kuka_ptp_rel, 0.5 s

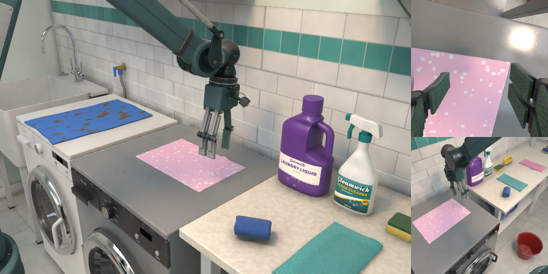R joints 6 25 128 -1 97 -105, 772 -76 980, -11 0 -99, -98 -17 11, 94. Torso joints 132. Camera -26 -863 1512, 63 66 -41, 73 -69 0

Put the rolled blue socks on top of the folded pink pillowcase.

PTP_REL {A1 7.90, A2 -7.58, A3 0.02, A4 -0.39, A5 -2.57, A6 -14.49}
